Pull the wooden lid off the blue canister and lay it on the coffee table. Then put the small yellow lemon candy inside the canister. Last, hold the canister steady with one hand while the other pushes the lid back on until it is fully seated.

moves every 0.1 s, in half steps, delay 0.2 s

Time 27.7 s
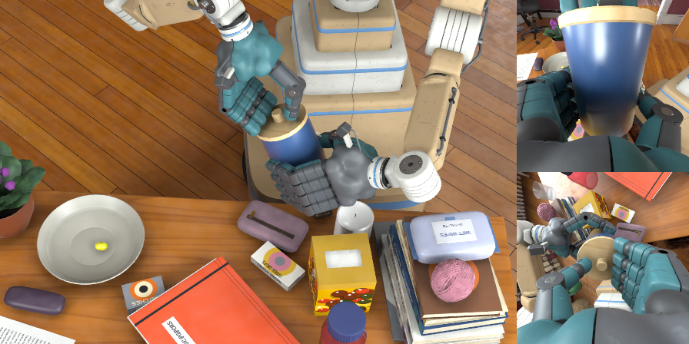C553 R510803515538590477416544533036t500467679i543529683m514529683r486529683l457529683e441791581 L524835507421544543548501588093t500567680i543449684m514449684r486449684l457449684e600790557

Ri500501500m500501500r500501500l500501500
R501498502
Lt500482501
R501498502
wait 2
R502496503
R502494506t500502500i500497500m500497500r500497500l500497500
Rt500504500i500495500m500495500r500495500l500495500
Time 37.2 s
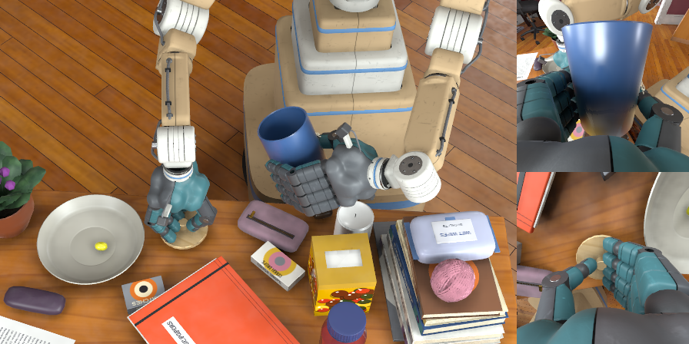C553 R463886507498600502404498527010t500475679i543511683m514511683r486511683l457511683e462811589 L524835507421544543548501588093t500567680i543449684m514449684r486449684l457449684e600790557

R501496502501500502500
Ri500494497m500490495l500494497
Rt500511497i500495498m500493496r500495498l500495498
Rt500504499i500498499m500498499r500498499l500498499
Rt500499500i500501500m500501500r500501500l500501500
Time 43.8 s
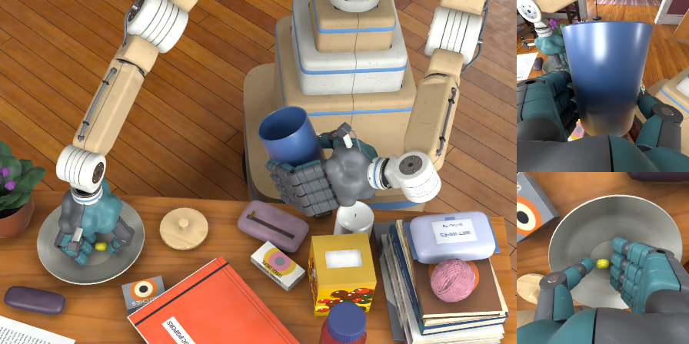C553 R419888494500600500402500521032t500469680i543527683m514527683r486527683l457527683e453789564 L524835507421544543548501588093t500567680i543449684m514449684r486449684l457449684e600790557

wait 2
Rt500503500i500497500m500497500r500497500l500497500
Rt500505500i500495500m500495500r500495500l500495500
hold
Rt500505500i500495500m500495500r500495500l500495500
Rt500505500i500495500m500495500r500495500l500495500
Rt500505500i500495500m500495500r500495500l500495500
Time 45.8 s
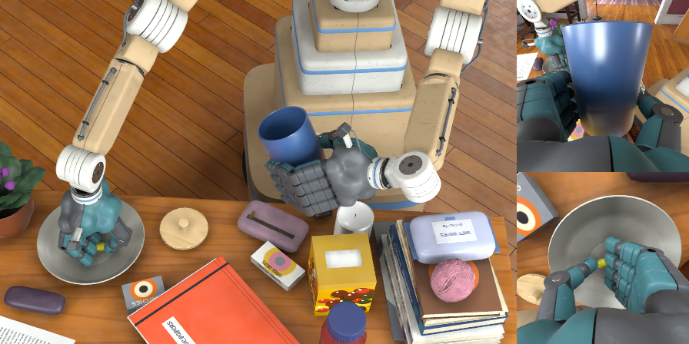C553 R419888494500600500402500521013t500476681i543514684m514514684r486514684l457514684e453789564 L524835507421544543548501588093t500567680i543449684m514449684r486449684l457449684e600790557

hold
Ri500494500l500494500
Rt500504499i500497499m500497499r500497499l500497499
Rt500511496i500494498m500494498r500494498l500494498
Rt500518493i500492497m500492497r500492497l500492497
Rt500519492i500492497m500492497r500492497l500492497
Ri500492497l500492497
Rm500492497r500492497
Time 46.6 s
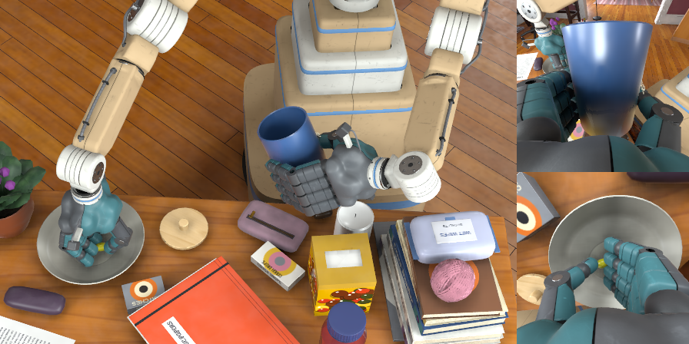C553 R419888494500600500402500521009t500478680i543512684m514512684r486512684l457512684e453789564 L524835507421544543548501588093t500567680i543449684m514449684r486449684l457449684e600790557

hold
R502488506t500516494
R502472506
R504452505
R510430507499500498500
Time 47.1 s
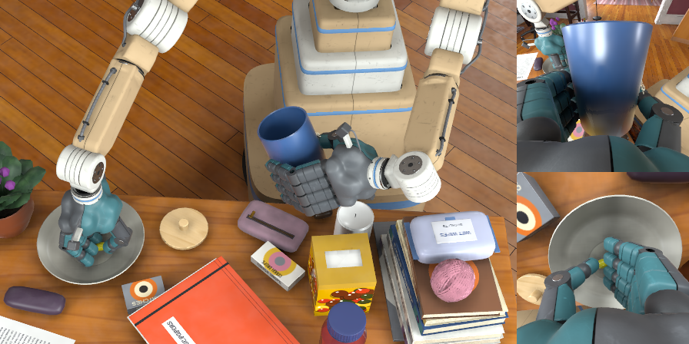C553 R419887494500600500402500521008t500479679i543512683m514512684r486512684l457512683e452790566 L524835507421544543548501588093t500567680i543449684m514449684r486449684l457449684e600790557

R520412510498502497500
R542410516497502492500
R564416523496502491500
R575422527496502488500
R580426531495502486500
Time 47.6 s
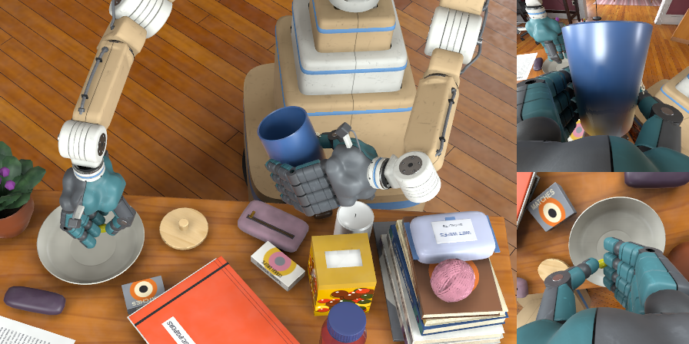C553 R426867496502600497403503522008t500479679i543512683m514512684r486512684l457512683e441791581 L524835507421544543548501588093t500567680i543449684m514449684r486449684l457449684e600790557

R581428529495502486500
R580428528497502485500
R580426528497502485500
R580426528497502485500
R580426528495502486500
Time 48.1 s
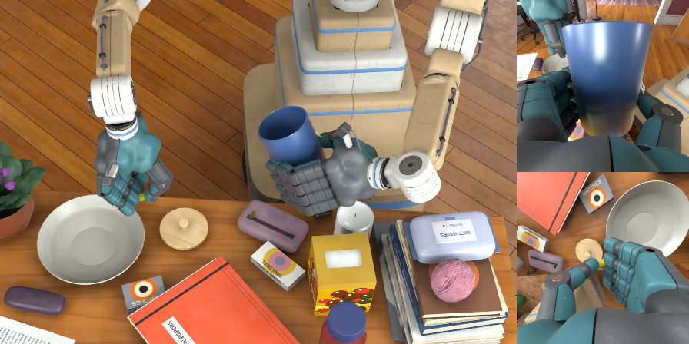C553 R448848503512599491404514524007t500479679i543512683m514512683r486512683l457512683e433788592 L524835507421544543548501588093t500567680i543449684m514449684r486449684l457449684e600790557

R580426528495502486500
R580428528497502485500
R582426527495502486500
R580426528495502486500
R581426529494502485500
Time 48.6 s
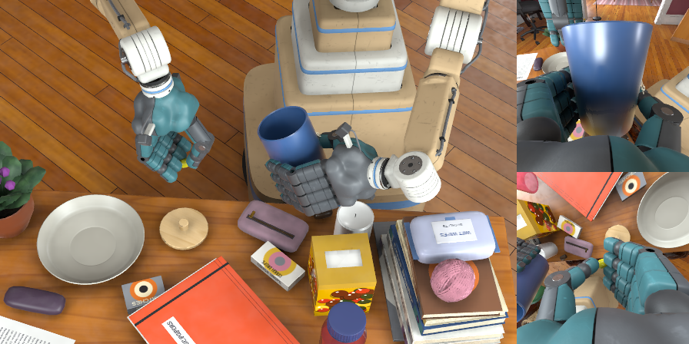C553 R470829510522596486407525525007t500479679i543512683m514512683r486512683l457512683e427780596 L524835507421544543548501588093t500567680i543449684m514449684r486449684l457449684e600790557

R580426528495502486500
R582426527495502486500
R578430525495502486500
R574438523496502488500
R568462512496502491500
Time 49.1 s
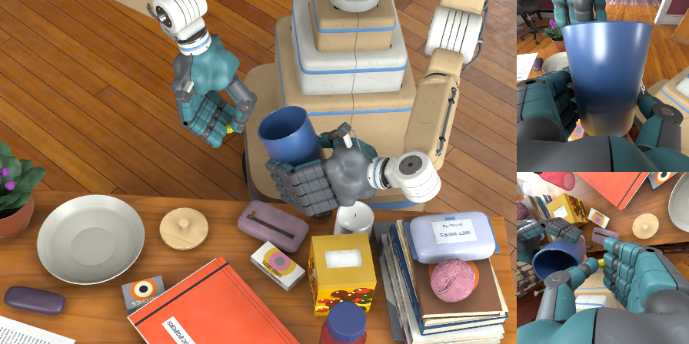C553 R492810517532592479411537526007t500479679i543512683m514512683r486512683l457512683e424773593 L524835507421544543548501588093t500567680i543449684m514449684r486449684l457449684e600790557

R562490499497500492500
R547508493
R528514491
R514508495499500498500
hold
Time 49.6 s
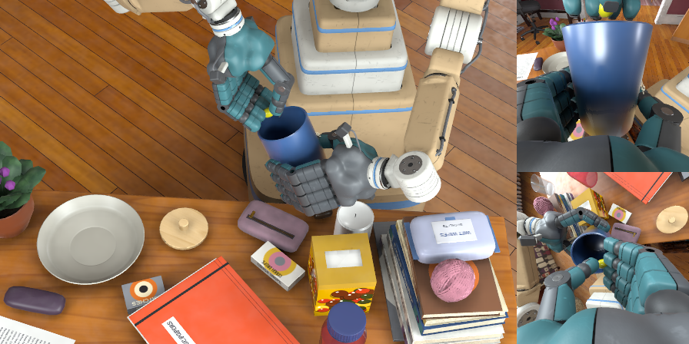C553 R507805518537590477413543526007t500479679i543512683m514512683r486512683l457512683e434786586 L524835507421544543548501588093t500567680i543449684m514449684r486449684l457449684e600790557

hold
hold
hold
R501498502
hold
R500498503
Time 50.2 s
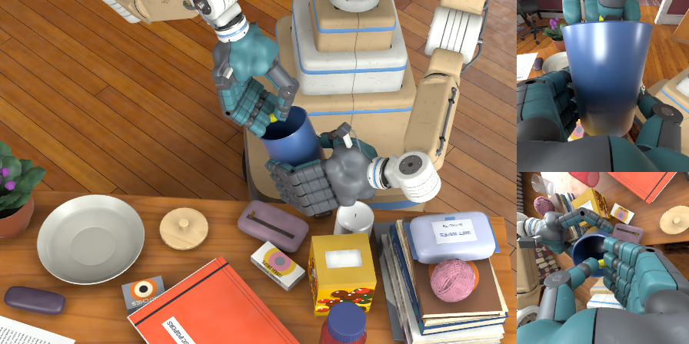C553 R509806517538589476414544526007t500479679i543512683m514512683r486512683l457512683e437790586 L524835507421544543548501588093t500567680i543449684m514449684r486449684l457449684e600790557

hold
hold
hold
Rt500508497i500496498m500496498r500496498l500496498
Rt500499500i500499500m500499500r500499500l500499500
Ri500501500m500501500r500501500l500501500
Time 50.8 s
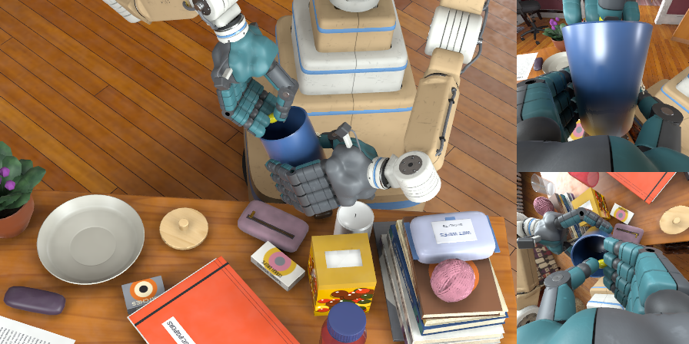C553 R508807517538589476414544526007t500479679i543512683m514512683r486512683l457512683e437790586 L524835507421544543548501588093t500567680i543449684m514449684r486449684l457449684e600790557

Rt500499500i500502500m500502500r500502500l500502500
Rt500499500i500503500m500503500r500503500l500503500
Rt500498500i500503500m500503500r500503500l500503500
Rt500490500i500512500m500512500r500512500l500512500
Rt500485500i500513500m500512499r500512499l500513500
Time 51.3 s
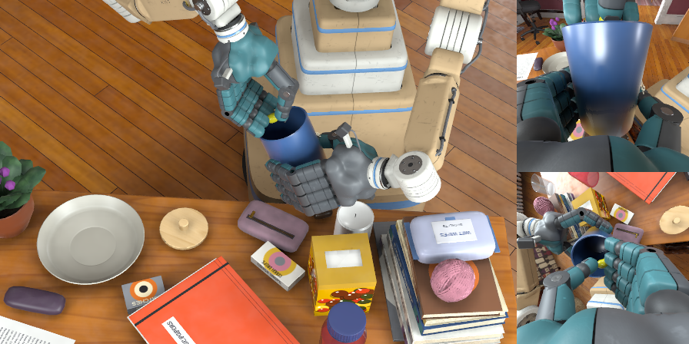C553 R508807517538589476414544526013t500477680i543515684m514515684r486515684l457515684e437790586 L524835507421544543548501588093t500567680i543449684m514449684r486449684l457449684e600790557

Rt500488501i500512500m500514500r500514500l500512500
Rt500494501m500507500r500507500
Rt500500501
Rt500503500
R501496502t500503500
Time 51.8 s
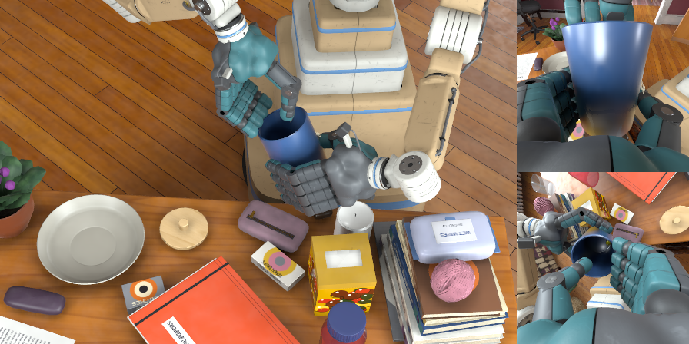C553 R508807517538589476414544526038t500465680i543528684m514528684r486528684l457528684e437790586 L524835507421544543548501588093t500567680i543449684m514449684r486449684l457449684e600790557

hold
hold
R490474507501500502500t500498500i500503500m500503500r500503500l500503500
R473458510502500503500
R444474499507502512500
R422506485511504519500
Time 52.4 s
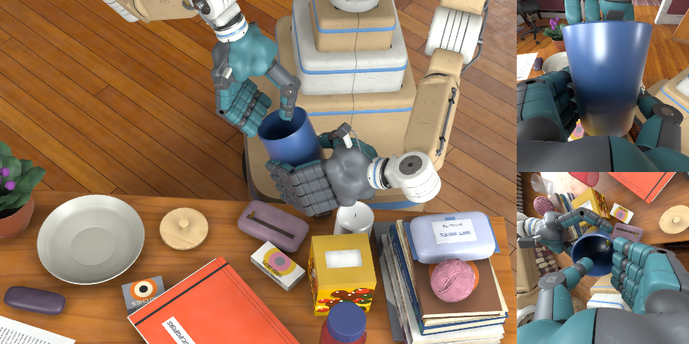C553 R508805518538590477414543526037t500467681i543529684m514529684r486529684l457529684e435787585 L524835507421544543548501588093t500567680i543449684m514449684r486449684l457449684e600790557

R419538478514504519500
R425562479513504521500 L502494503
R433578483511504519500
R441584487510504517500
R446590488509502518500
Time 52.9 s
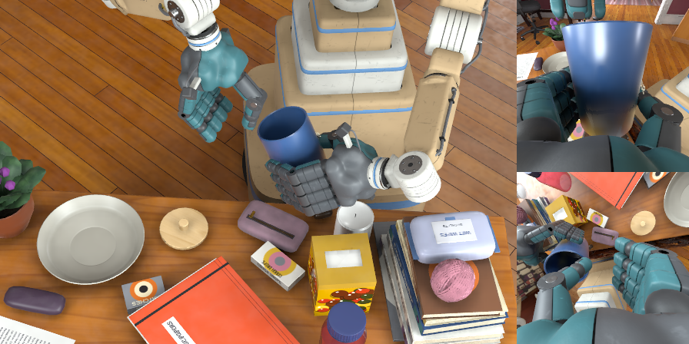C553 R488810514523596485409527532041t500465681i543532684m514532684r486532684l457532684e431781585 L524835507421544543548501588093t500567680i543449684m514449684r486449684l457449684e600790557

R452592488507502517500
R457596489508504514500
R457598489505504514500
R461598491505502514500
R464598492505502514500
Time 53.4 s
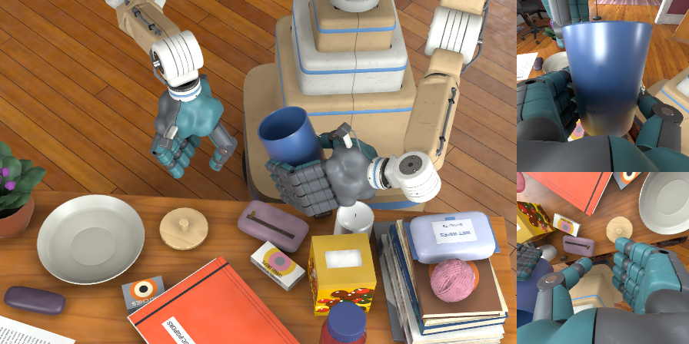C553 R472839509509599495407510536041t500465681i543532684m514532684r486532684l457532684e444798589 L524835507421544543548501588093t500567680i543449684m514449684r486449684l457449684e600790557

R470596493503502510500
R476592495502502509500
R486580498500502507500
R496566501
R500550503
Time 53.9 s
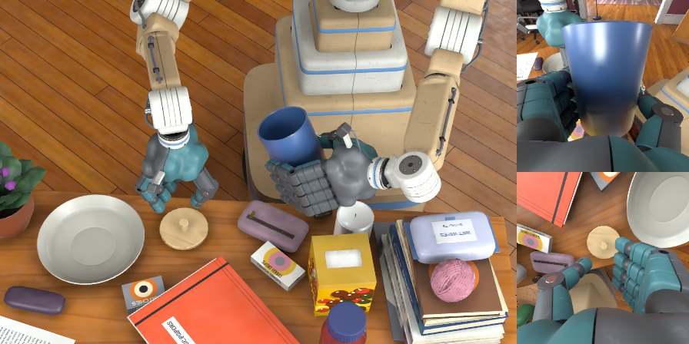C553 R463865507501600500407501537041t500465681i543532684m514532684r486532684l457532684e454807589 L524835507421544543548501588093t500567680i543449684m514449684r486449684l457449684e600790557

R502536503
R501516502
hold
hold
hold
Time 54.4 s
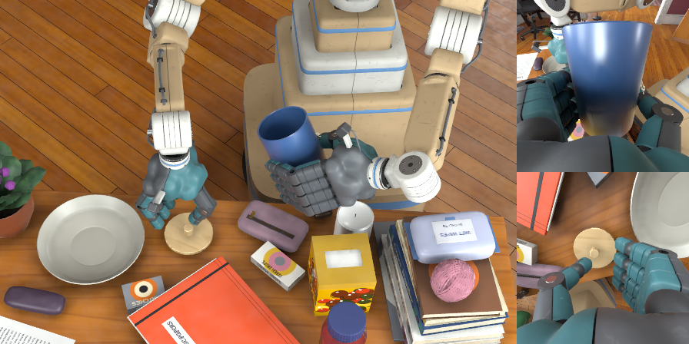C553 R462876507500600500407500538041t500465681i543532684m514532684r486532684l457532684e458809590 L524835507421544543548501588093t500567680i543449684m514449684r486449684l457449684e600790557

R516496488
R530496473
R537496466501500502500
R535496467
R530494470500500500500
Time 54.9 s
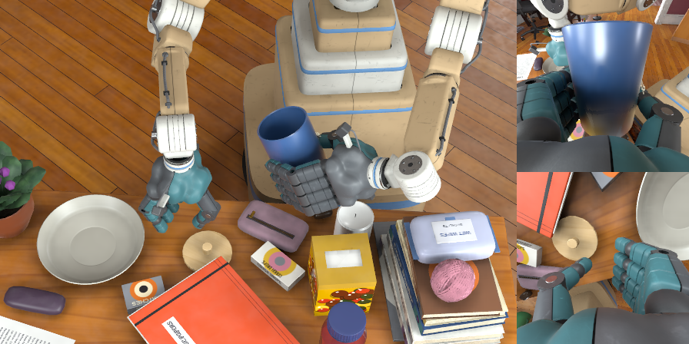C553 R466876503500600500407500538041t500465681i543532684m514532684r486532684l457532684e463810585 L524835507421544543548501588093t500567680i543449684m514449684r486449684l457449684e600790557

R522494479
R511496492
hold
hold
R501494502
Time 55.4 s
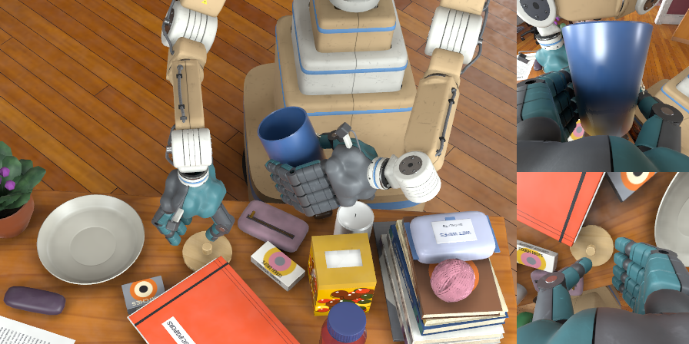C553 R472876497500600501407499538041t500465681i543532684m514532684r486532684l457532684e467810580 L524835507421544543548501588093t500567680i543449684m514449684r486449684l457449684e600790557

R503494500
R507496492500492500500
R512496486500486500500
R517496483498484501500
R519494481497482500500 Lt500481501
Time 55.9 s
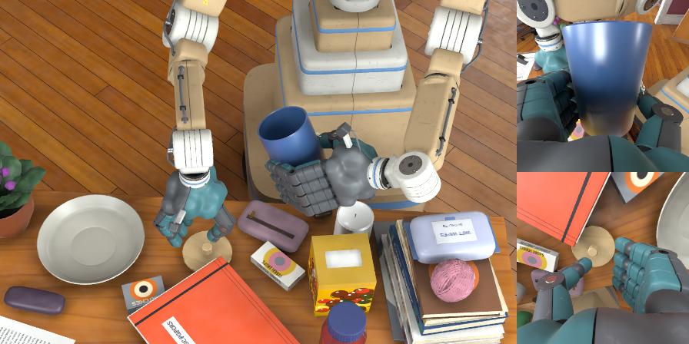C553 R473876495500600501405500533041t500465681i543532684m514532684r486532684l457532684e469809578 L524835507421544543548501588093t500567680i543449684m514449684r486449684l457449684e600790557

R515494487499484498500
R510496490500490500500
R506496495
R503494500498498501500
hold
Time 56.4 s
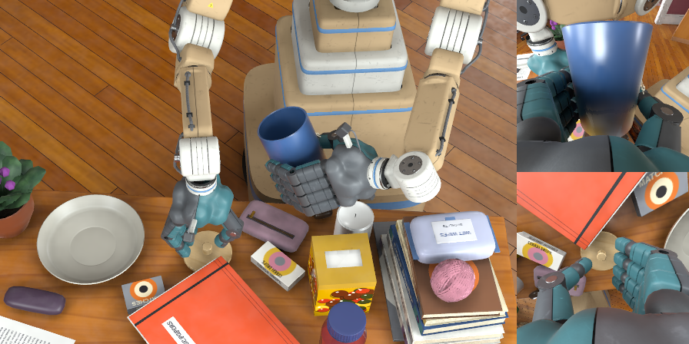C553 R477876492500600500402500522041t500465681i543532684m514532684r486532684l457532684e471809575 L524835507421544543548501588092t500567680i543449684m514449684r486449684l457449684e600790557

R500496503500500500500
hold
R501496502
R502498503t500501500i500499500m500499500r500499500l500499500
R502510503i500498500m500498500r500498500l500498500
